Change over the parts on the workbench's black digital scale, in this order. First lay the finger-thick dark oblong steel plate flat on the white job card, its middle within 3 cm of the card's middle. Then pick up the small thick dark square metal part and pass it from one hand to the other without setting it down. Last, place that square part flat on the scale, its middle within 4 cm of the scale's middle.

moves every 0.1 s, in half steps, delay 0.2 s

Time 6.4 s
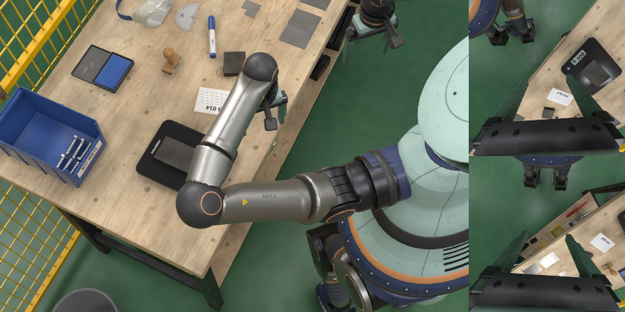C566 R556791442501600500405501468080e625749454 L498803404502600501405502468080e470746339

hold
L498500500
L494500500502496500500
L484500503502492500500
L472500505504488500500e499508486
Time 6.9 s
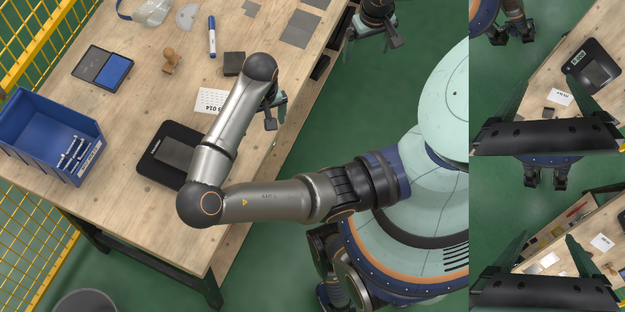C566 R556791442501600500405501468080e625749454 L497803404502600501406502467080e470747338

L462500506506482500500e499512480
L452500504506478498500e495522476
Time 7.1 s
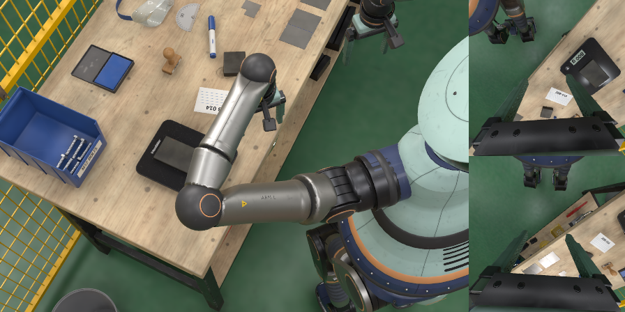C566 R556791442501600500405501468080e625749454 L496803404502600502406502465080e470747338

L444504502508476498500e493528476
L438508501508474498500e493532476
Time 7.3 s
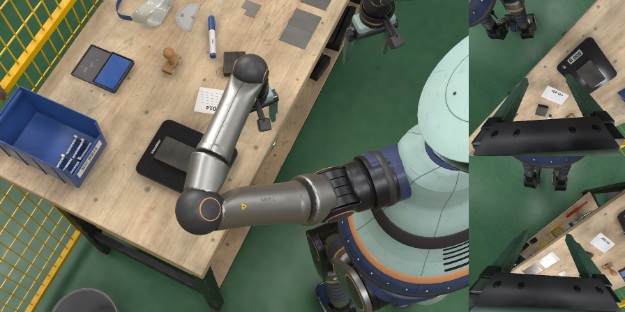C566 R557791442501600500405501468080e625749454 L492803404502600504409503459080e470749336

L432514499506470498500e491538478
L432520497504470498500e491540482
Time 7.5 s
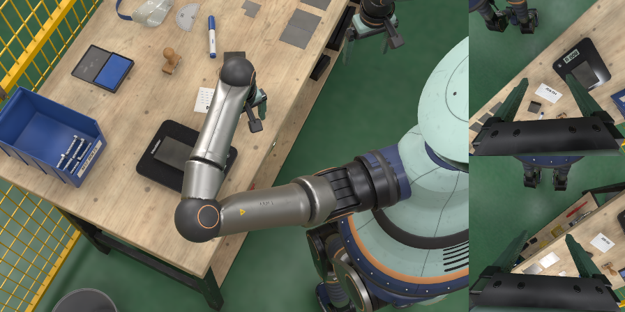C566 R556791442501600500405500468080e625749454 L486803405503600507413506451080e469752333

L432526497504470498500e491540484
L432532495502470498500e489544488
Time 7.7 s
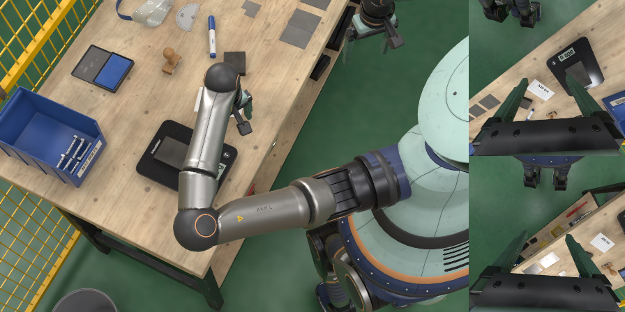C566 R557791442501600500405501468080e625749454 L477806404503599510421509439080e468759330

L436540493500470496500e490544494
L442544494498474496500e488546503
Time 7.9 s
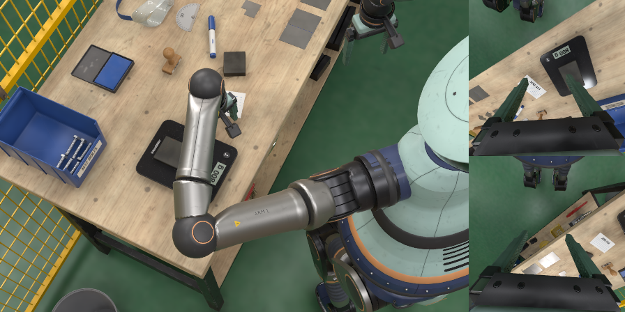C566 R557791442501600500405500468080e625749454 L469809404503599512429511431080e466764328

L448546498496478498500e488544505
L454546500494480500500e488540511
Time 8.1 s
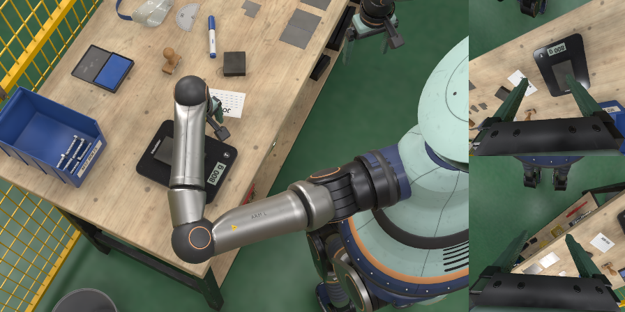C566 R556791442501600500405500468080e625749454 L462813403504599512437512423080e465769328

L460546500494482500500e489540514
L466544501492484500500e491532516
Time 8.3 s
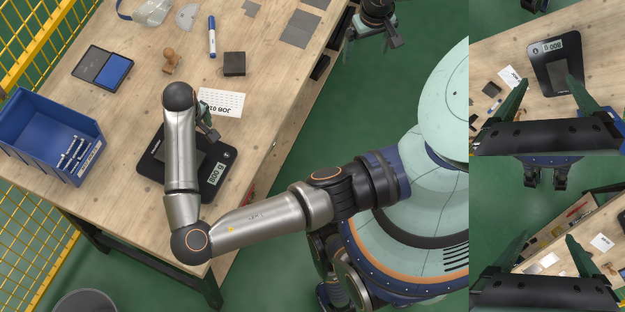C566 R556791442501600500405501468080e625749454 L457818403504599511444511418080e464773329

L470538501492486502500e489526516
L476536501492490502500e493522518
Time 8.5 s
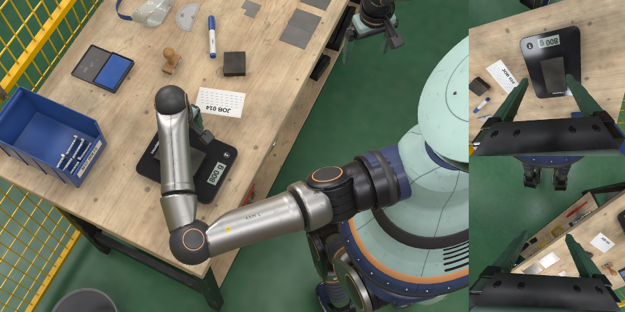C566 R556791442501600500405501468080e625749454 L453823403504600509449510414080e463777331

L480526505494492502500
L484522503494494502500
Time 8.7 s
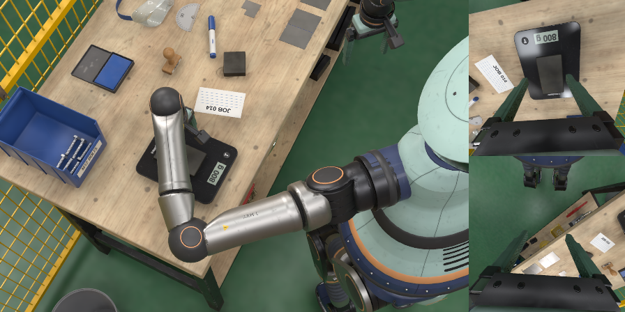C566 R556791442501600500405501468080e625749454 L450827403503600506453507412080e462779333

L488516503496496504500
L492510500496498502500
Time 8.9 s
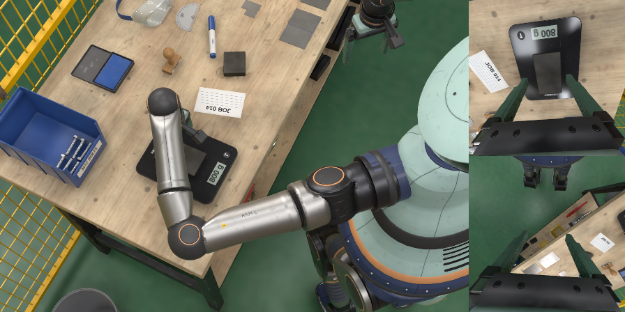C566 R556791442501600500405501468080e625749454 L448830404502600504456504410080e461781335

hold
hold
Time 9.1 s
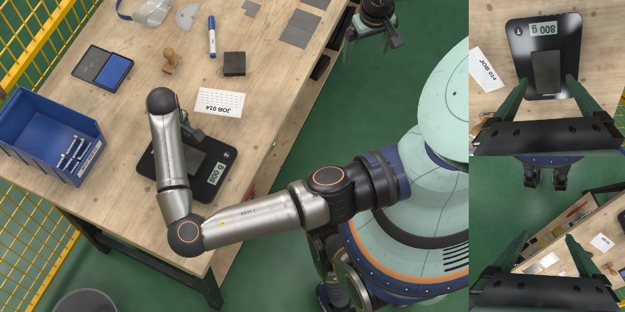C566 R556791442501600500405501468080e625749454 L447832404501600502457502410080e461781336

L500500500
hold
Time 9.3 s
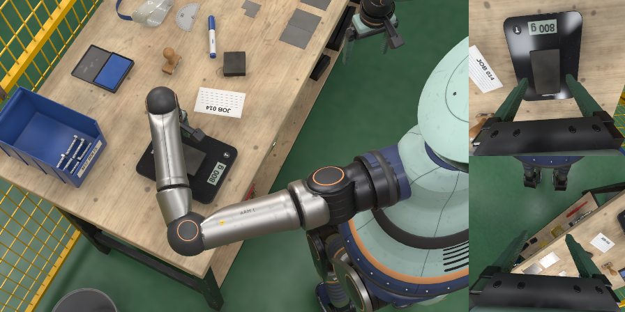C566 R556791442501600500405501468080e625749454 L446832404501600501457502410080e461782336

hold
L498526502
L496548502
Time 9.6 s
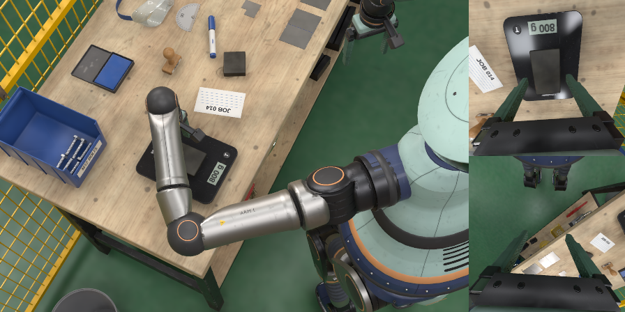C566 R556791442501600500405501468080e625749454 L446832404501600501457502410080e461782336

L498548500
L498538500
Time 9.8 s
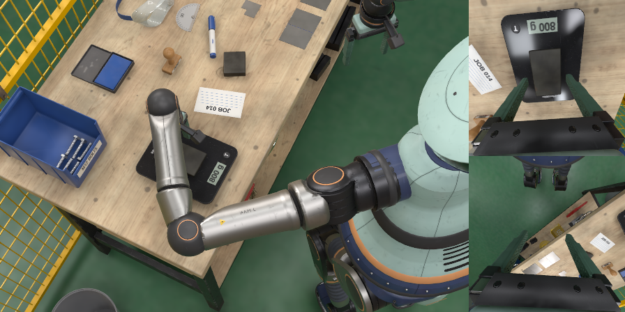C566 R556791442501600500405501468080e625749454 L446837404501600501457502410080e461782336

L500520500
L500506500500502500460
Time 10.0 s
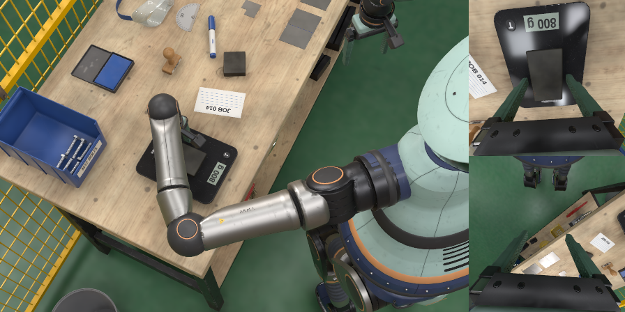C566 R556791442501600500405501468080e625749454 L446842404501600501457501410080e461782336

L500502500500500500460
L500502500500500500460
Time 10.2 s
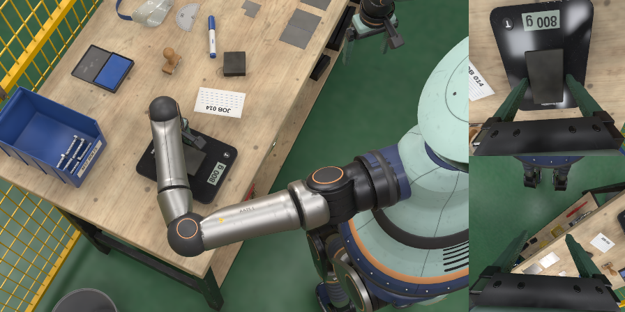C566 R556791442501600500405501468080e625749454 L446843404501600501457502410080e461782336

L500502500500500502460
L500502500500500500490
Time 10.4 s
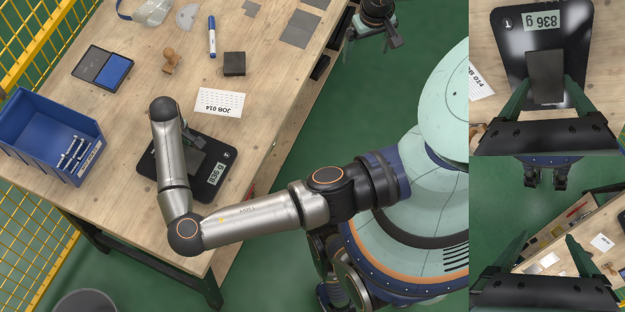C566 R557791442501600500405501468080e625749454 L446843404501600501457502410070e461782336

L500502500500500500490
L500502500500500500490
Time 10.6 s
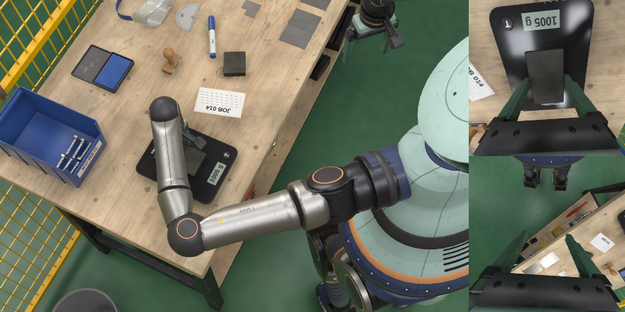C566 R556791442501600500405501468080e625749454 L446843404501600502457502410070e461782335

hold
hold
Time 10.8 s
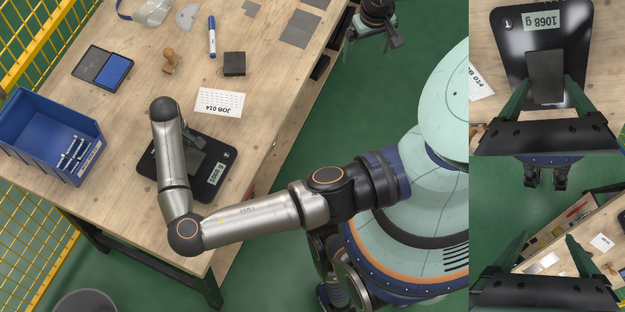C566 R557791442501600500405501468080e625749454 L446843404501600501457502410070e461782335

L500478500
L500454500
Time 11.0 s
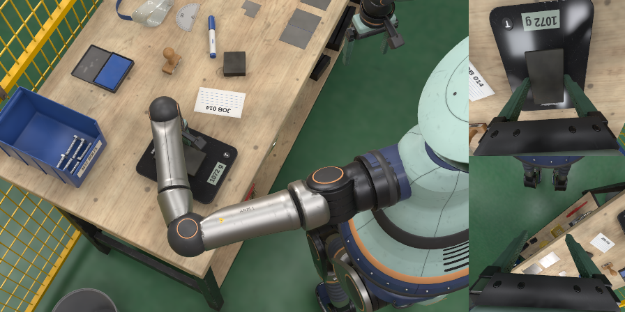C566 R557791442501600500405501468080e625749454 L446843404501600501457502410070e461782335

L500440502
L502442502
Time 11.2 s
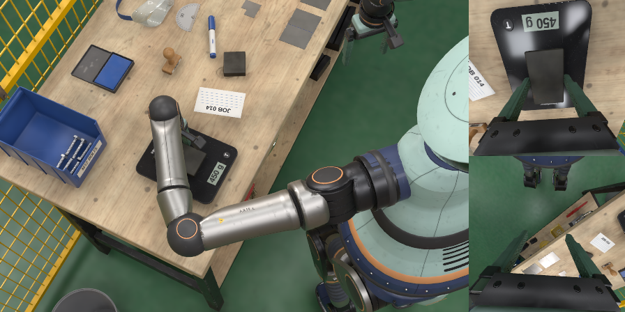C566 R556791442501600500405501468080e625749454 L446839404501600501457501410070e461782336

L500464502
hold
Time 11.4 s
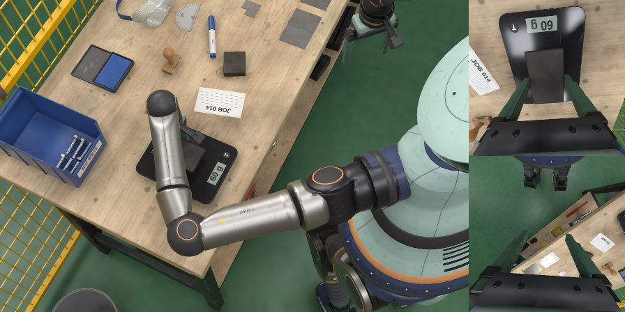C566 R556791442501600500405501468080e625749454 L446833404501600501457502410070e461782336

hold
hold
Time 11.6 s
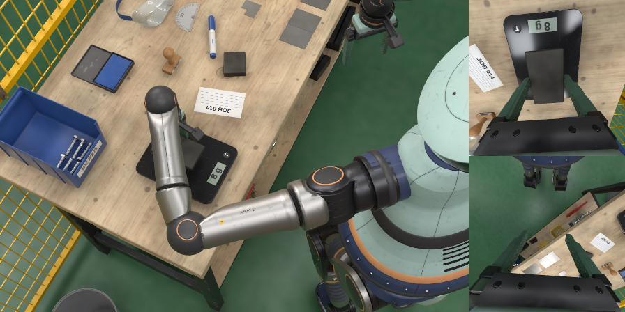C566 R556791442501600500405501468080e625749454 L446832404501600501457502410070e461782336

L517492523500496500500
L534492551500490500500
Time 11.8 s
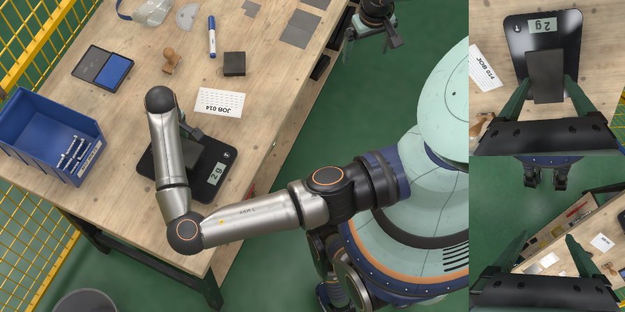C566 R556791442501600500405501468080e625749454 L446832404501600501457502410070e461782336

L547496572500488502500
L552500582500486500500
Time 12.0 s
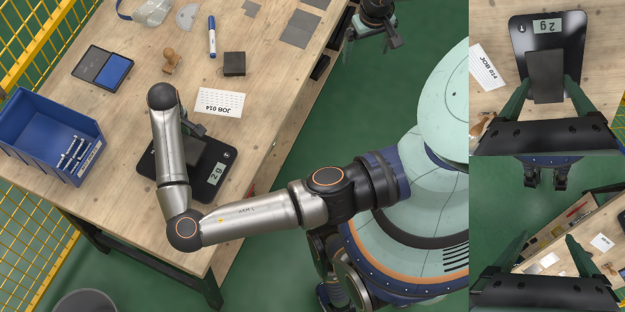C566 R556791442501600500405501468080e625749454 L449832409501600501460501408070e460785342

L552502586502486500500
L552504586502486500500
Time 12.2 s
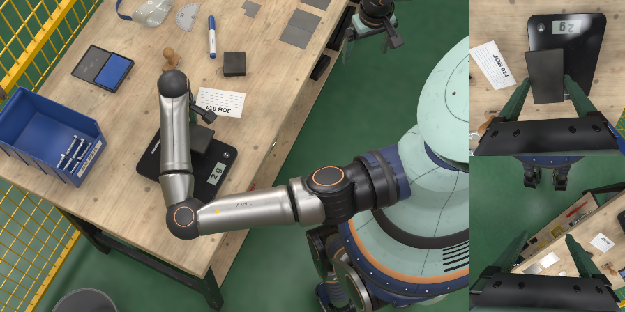C566 R556791442501600500405501468080e625749454 L455832418500600501465501406070e459790351

L550508584500484500500e509514582
L547512578500486500500e513506576
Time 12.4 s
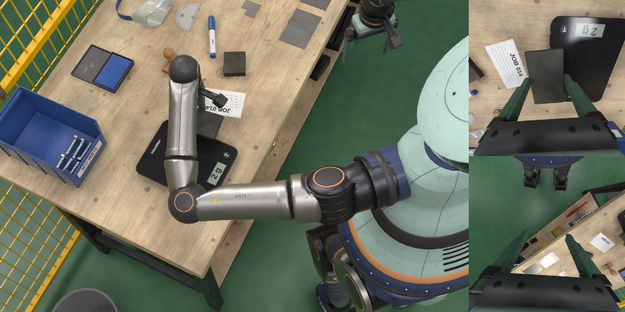C566 R556791442501600500405501468080e625749454 L460833428500600501470501405070e460795361

L543518568502488500500e515508563
L536528553502488500500
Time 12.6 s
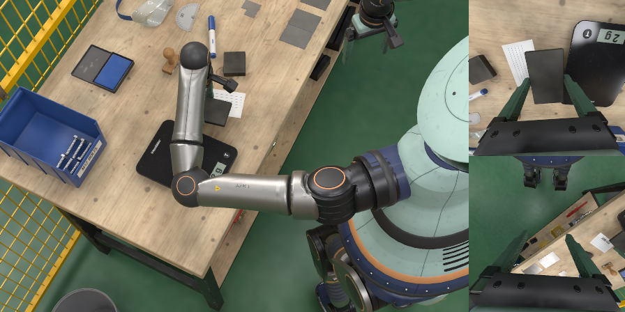C566 R556791442501600500405501468080e625749454 L464835435500600501475501403070e460795366

L521532533502492500500
L513536517500496500500
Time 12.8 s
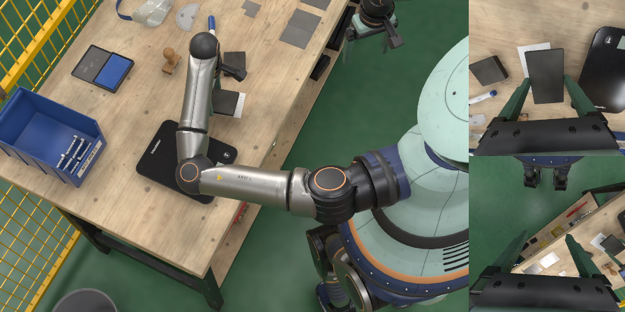C566 R556791442501600500405501468080e625749454 L469839443500600502480502402070e463797375

L504530506
L502522500
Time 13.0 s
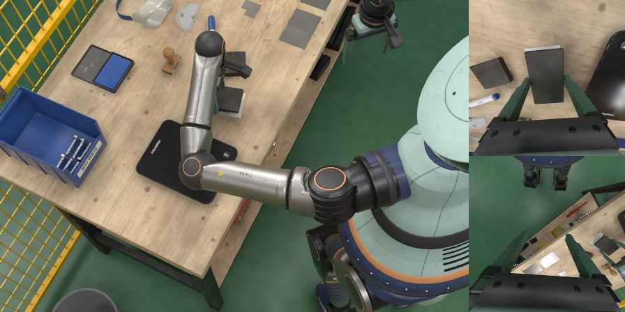C566 R556791442501600500405501468080e625749454 L471842445500600502482502402070e463798377

L500508498
hold
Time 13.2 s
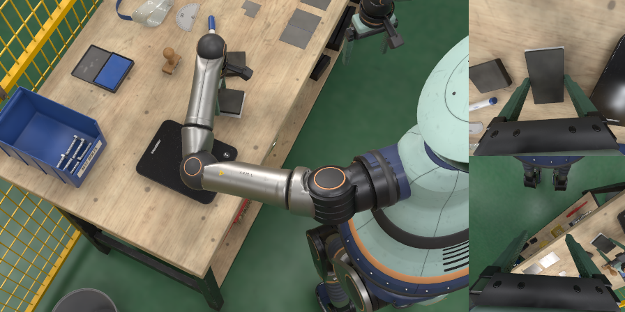C566 R556791442501600500405501468080e625749454 L471846446500600501482501402070e464799377

hold
hold
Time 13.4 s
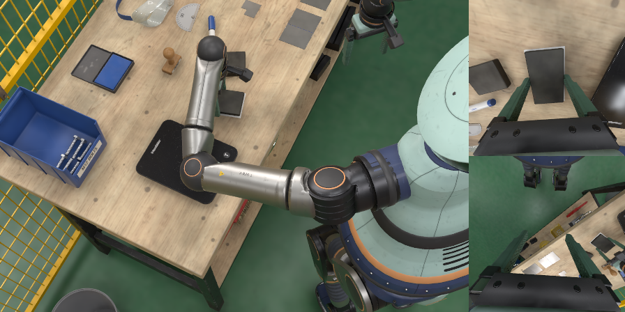C566 R556791442501600500405501468080e625749454 L471847446500600502482502402070e464800377

R480510511498516510500 L502498500500500500514
R459524522497534520500
R443534532495546528500
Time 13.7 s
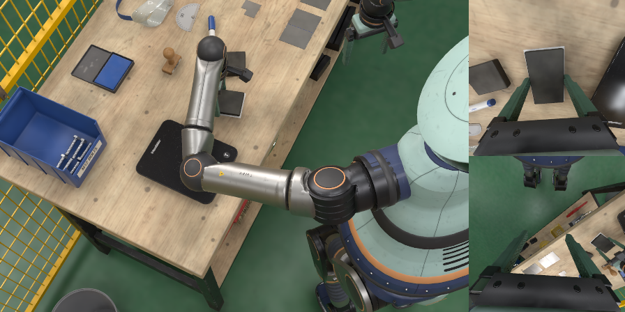C566 R556791442501600500405501468080e625749454 L471847446500600502482502402070e464800377

R434538537493552532500 L500494500
R430542539489554534500 L502464500
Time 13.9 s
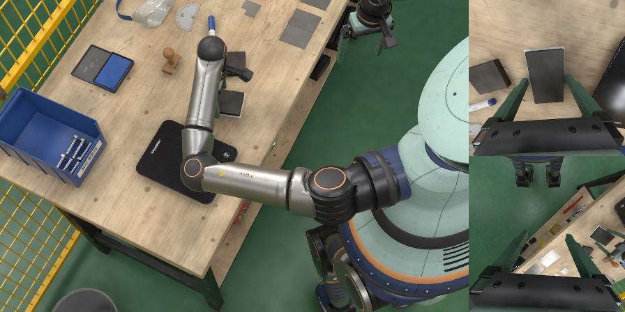C566 R550795445491600499402491485080e626752456 L471846446500600502482502402080e464800377

R430542541483556535500 L502432502500498498500
R432540541481554535500 L503416514500494494500e499450522
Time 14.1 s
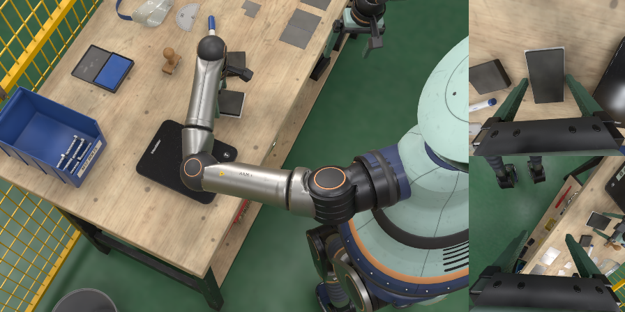C566 R543799450478598499403478506080e627756458 L471845446500600502482502402080e463798377

R430540539480554537500 L505412530497488488500e503430534
R431540535475550535500 L506422552497486484500e516432553
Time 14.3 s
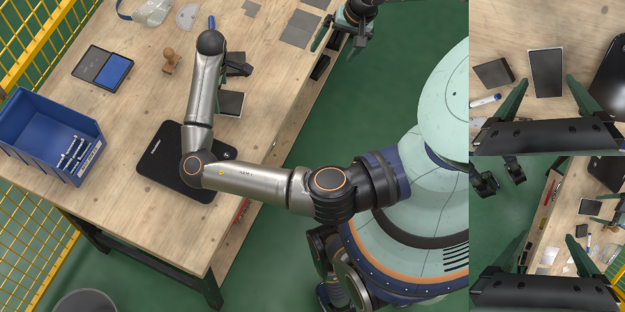C566 R535804454466594498410467527080e627761460 L471836446502600502483502401080e463793380

R429540535469548535500e498530508 L509436572497486484500e531438571
R431538535467546535500e496548510 L512460584497486486500e547452580
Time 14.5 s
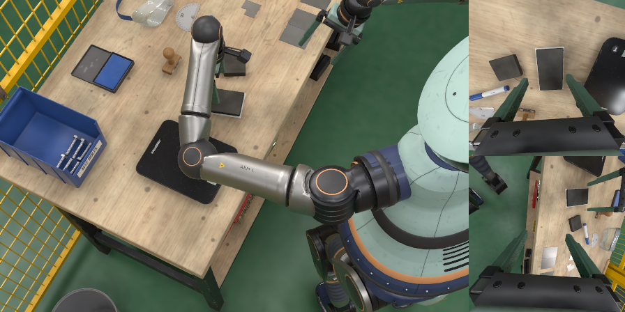C566 R528808458453588499422459547080e627766461 L472827450507600501489502401080e465786386

R433536533467544535500 L512480590499486486500e560464586
R431538533463542536500 L509502578499490488500e561480575
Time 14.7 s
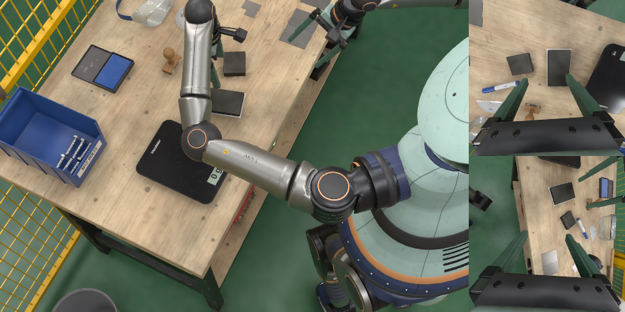C566 R522812461445583498433457561080e627767461 L473821457512599501493502400080e467782390

R429540535461540536500 L506514554500492492500e550492554
R429542533457536536500 L501514526e529502529
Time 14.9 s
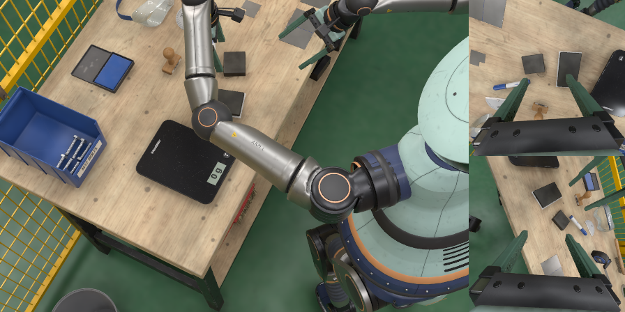C566 R513817466432573498455460580080e625777463 L474818469519598501499501400080e477777404

R431542533455534536500 L500508510502498500500
R439538529457530532500
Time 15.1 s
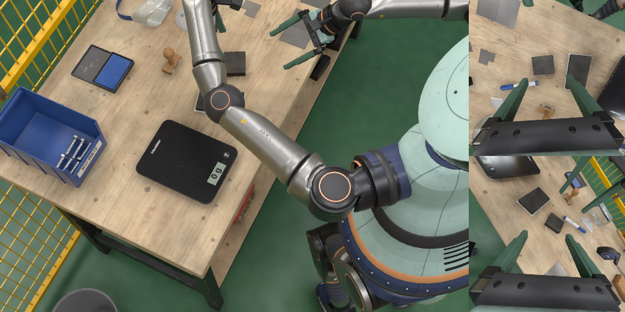C566 R505821469423563498472469591080e622786462 L475820473521598501502501400080e481777408

R443534524459526530500
R455534518471518521500
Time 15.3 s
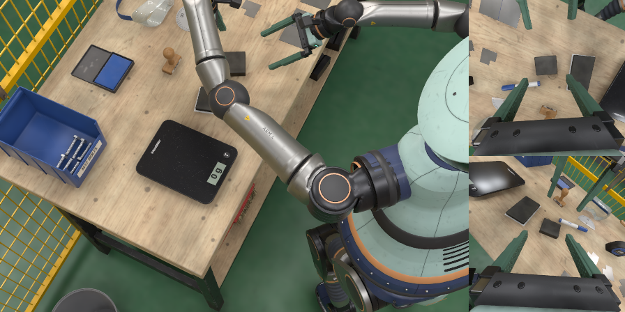C566 R498826472415553498486482597080e619795460 L475820474521598502502501400080e481777408

R466530509487510513500
R480518503
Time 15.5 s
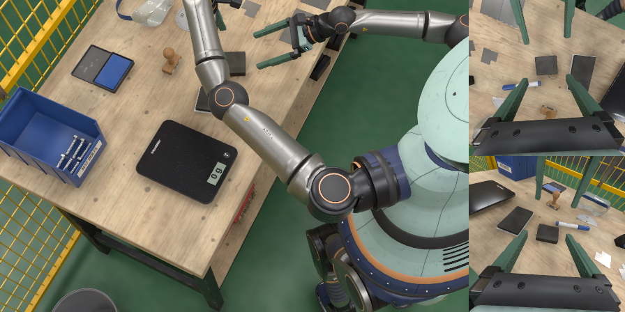C566 R492830475410544498496496600080e615801457 L475820474521598502502502400080e480777407

hold
hold
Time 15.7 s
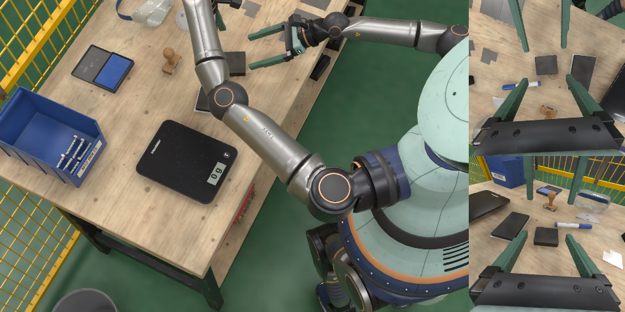C566 R489833475409541499499500600080e613804455 L475821474521598502502502400080e480777407

R500498500500500500500
R498500500
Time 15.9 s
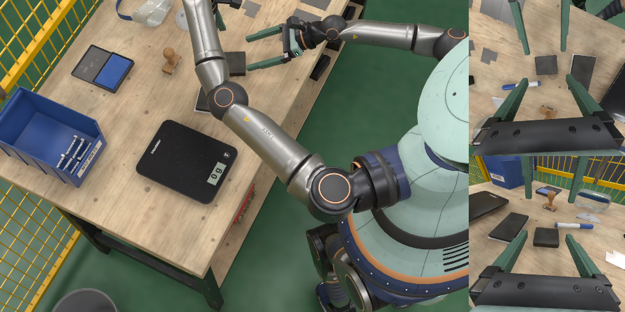C566 R489833475409540499499499600080e613804455 L475821474521598502502502400080e480777407

R484514501
R468530501500502500500
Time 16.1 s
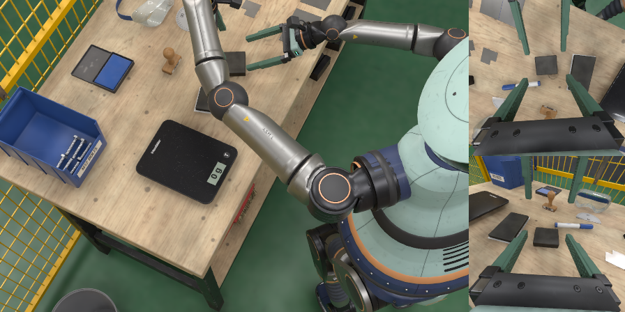C566 R488833475409540499499499600080e612804455 L475821474521598502502502400080e480777407

R464540502
R470544503
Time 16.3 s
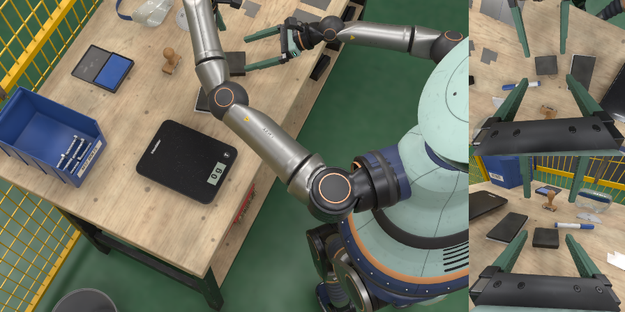C566 R485837475409540500499499600080e608806453 L475821474521598502502502400080e480777407

R484540503
R492532502
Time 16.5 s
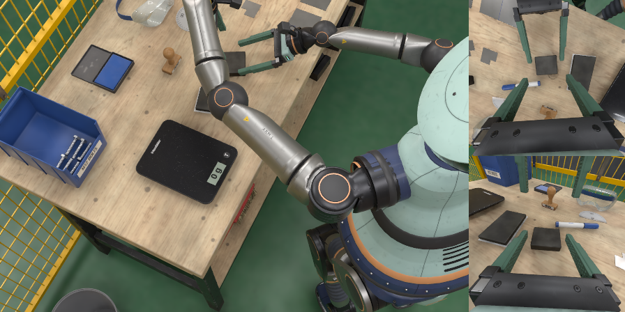C566 R482840476409540500500500600080e605807450 L475821474521598502502502400080e480777407

R498518502
R500506500500502500460
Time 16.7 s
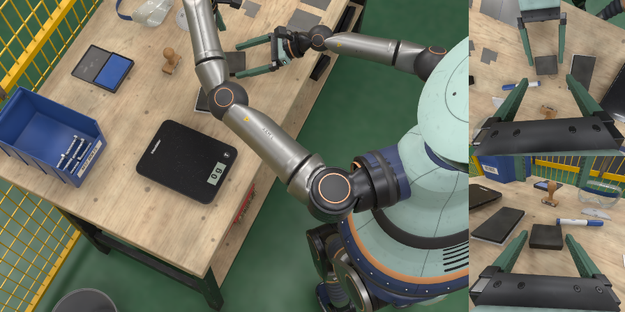C566 R481845476409540500500499600080e601810446 L475821474521598502502502400080e480777407

R500500500500500500460
R498500500500500500460
